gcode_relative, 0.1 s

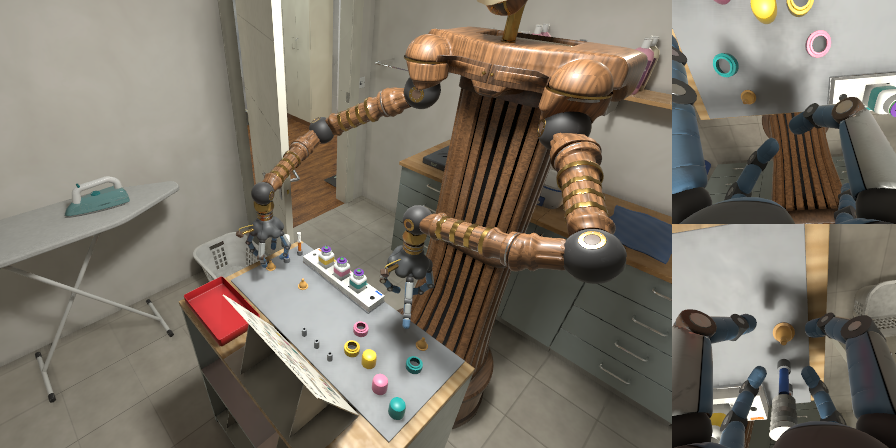R 623 -486 83, 0 0 -100, -79 -62 0, 92, tips 0 -61 179, 50 0 179, 0 50 179, -50 0 179. L 476 74 191, 0 -1 -100, 65 -76 1, 26, tips 0 22 163, 144 0 159, 0 -23 163, -145 0 158. Base. Camera 1236 554 1058, -56 -60 -57, -74 67 2

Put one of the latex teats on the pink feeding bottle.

T1 G91 G1 X0.3 Y-0.3 Z-1.8 A0.0 B0.0 C0.0 S70.0
T1 M100 (thumb) 0.0 4.0 0.0
T1 M100 (index) -3.6 0.0 0.0
T1 M100 (middle) 0.0 -3.9 0.0
T1 M100 (ring) 3.9 0.0 0.0
T2 G91 G1 X0.3 Y5.5 Z0.5 A-0.1 B0.3 C0.1 S26.1
